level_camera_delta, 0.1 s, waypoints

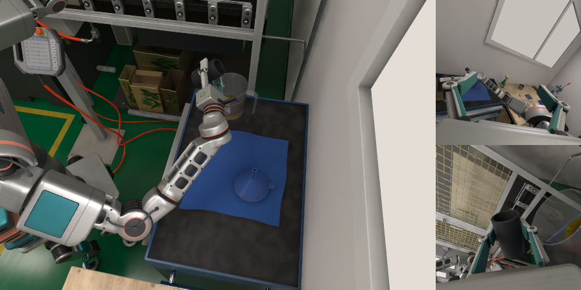R -32 739 738, -6 6 100, 62 78 -1, 58. L -442 418 681, 72 7 -69, -66 -25 -71, 144. Camera 949, -1 86 52, 100 1 0

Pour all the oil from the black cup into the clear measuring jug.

R503500500500500510490 L500500500
